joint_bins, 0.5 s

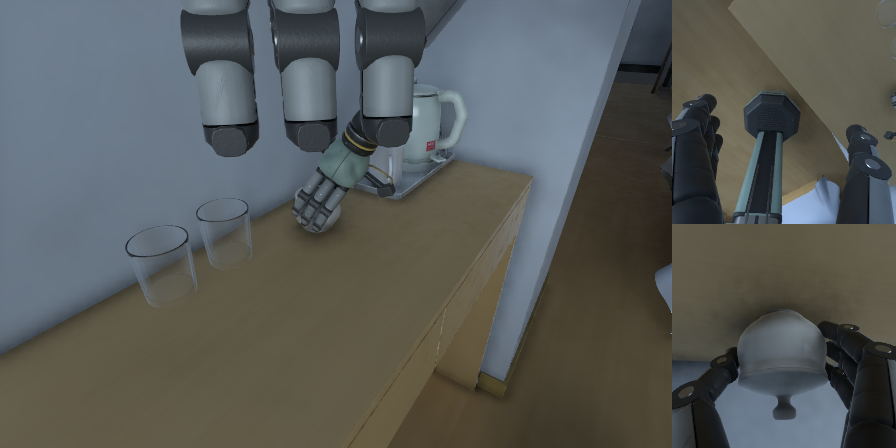R joints -45 114 11 113 -39 -25 65, 513 -513 842, 43 -26 -87, 52 85 0, 82, tips 0 -52 145, 23 41 146, 0 48 147, -23 40 147. L joints 138 -15 -131 65 -59 64 -100, 562 -78 1141, 0 0 -100, 0 -100 0, 126, tips 0 76 145, 23 -74 147, 0 -74 147, -23 -74 147. Torso joints 699. Camera 571 106 1162, -12 -86 -50, -99 15 -1

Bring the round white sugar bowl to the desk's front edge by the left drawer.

141 126 125 131 119 131 129 133 128 133 127 128 124 127 128 124 128 128 123 127 128 129 129 129 128 127 128 255 128 128 128 128 128 128 128 128 128 128 128 128 128
